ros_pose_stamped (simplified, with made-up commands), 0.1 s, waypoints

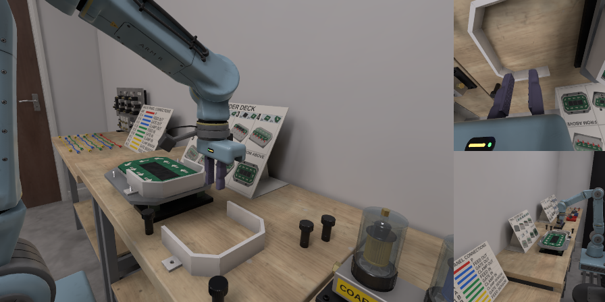R 402 -18 134, -1 1 -100, 1 100 1, 24. Base. Camera 124 -380 315, 64 73 -26, 75 -66 2
pose: {position: {x: 0.4018, y: -0.0176, z: 0.1344}, orientation: {x: -0.003, y: -1.000, z: -0.004, w: 0.007}}
gripper: {position: 0.0244}
base: {forward: 0.0000, left: 0.0000, turn_left: 0.000}

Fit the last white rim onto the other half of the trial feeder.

pose: {position: {x: 0.3953, y: -0.1028, z: 0.0840}, orientation: {x: -0.006, y: -1.000, z: 0.000, w: 0.005}}
base: {forward: 0.0001, left: -0.0006, turn_left: 0.000}
